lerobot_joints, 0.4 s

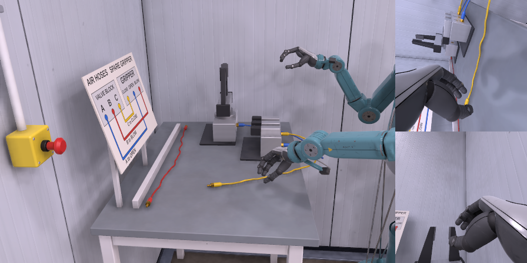R joints 27 16 -2 130 20 -48 43, 551 -188 1214, 75 57 -33, 59 -35 73, 26, tips 15 26 125, 21 67 126, 4 67 125. L joints 54 80 -66 104 85 -18 -54, 528 385 959, 59 19 -79, -45 88 -13, 26, tips 15 -26 124, 22 -67 125, 4 -67 125. Torso joints 332. Base. Camera 342 1418 1520, 35 -87 -36, -93 -35 -5
{"right_j1.pos": 27.1, "right_j2.pos": 16.3, "right_j3.pos": -1.6, "right_j4.pos": 130.1, "right_j5.pos": 20.3, "right_j6.pos": -48.3, "right_j7.pos": 42.8, "right_grip.pos": 27, "right_thumb_x.pos": 14.7, "right_thumb_y.pos": 25.9, "right_thumb_z.pos": 124.6, "right_index_x.pos": 21.1, "right_index_y.pos": 67.1, "right_index_z.pos": 125.6, "right_middle_x.pos": 4.1, "right_middle_y.pos": 67.3, "right_middle_z.pos": 125.4, "left_j1.pos": 54.0, "left_j2.pos": 79.7, "left_j3.pos": -66.1, "left_j4.pos": 104.5, "left_j5.pos": 84.9, "left_j6.pos": -18.4, "left_j7.pos": -53.8, "left_grip.pos": 27, "left_thumb_x.pos": 14.6, "left_thumb_y.pos": -26.0, "left_thumb_z.pos": 124.1, "left_index_x.pos": 21.6, "left_index_y.pos": -66.9, "left_index_z.pos": 125.2, "left_middle_x.pos": 3.8, "left_middle_y.pos": -67.2, "left_middle_z.pos": 125.3, "t1.pos": 332.0, "forward.pos": 0.0, "left.pos": 0.0, "turn_left.pos": 0.0}

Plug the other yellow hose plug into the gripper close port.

{"right_j1.pos": 27.1, "right_j2.pos": 16.3, "right_j3.pos": -1.6, "right_j4.pos": 129.9, "right_j5.pos": 20.4, "right_j6.pos": -48.1, "right_j7.pos": 42.8, "right_grip.pos": 27, "right_thumb_x.pos": 14.8, "right_thumb_y.pos": 25.9, "right_thumb_z.pos": 124.6, "right_index_x.pos": 21.1, "right_index_y.pos": 67.2, "right_index_z.pos": 125.6, "right_middle_x.pos": 4.0, "right_middle_y.pos": 67.3, "right_middle_z.pos": 125.4, "left_j1.pos": 54.0, "left_j2.pos": 79.7, "left_j3.pos": -66.1, "left_j4.pos": 104.4, "left_j5.pos": 84.9, "left_j6.pos": -18.4, "left_j7.pos": -53.8, "left_grip.pos": 27, "left_thumb_x.pos": 14.8, "left_thumb_y.pos": -25.9, "left_thumb_z.pos": 124.1, "left_index_x.pos": 21.6, "left_index_y.pos": -67.0, "left_index_z.pos": 125.2, "left_middle_x.pos": 3.8, "left_middle_y.pos": -67.1, "left_middle_z.pos": 125.3, "t1.pos": 331.9, "forward.pos": 83.0, "left.pos": -21.2, "turn_left.pos": 0.1}
